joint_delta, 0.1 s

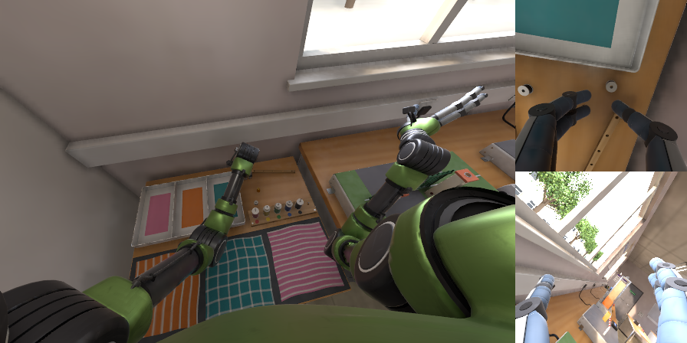R joints 48 14 136 15 -71 29, 463 -636 487, 49 -79 36, -68 -10 72, 126, tips 0 -75 146, 12 74 147, -12 74 147. L joints -31 25 84 -23 -77 -145, 604 -41 63, -1 1 -100, 99 10 -1, 28, tips 0 23 145, 12 -22 147, -12 -22 146. Torso joints 599. Base. Head -10 55. Camera 105 -15 791, 56 -10 -82, -17 -98 0

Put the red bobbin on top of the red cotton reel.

R500500500500500500500t500500500i500500500m500500500 L518501454503551502499t500500500i500500500m500500500 B500500500
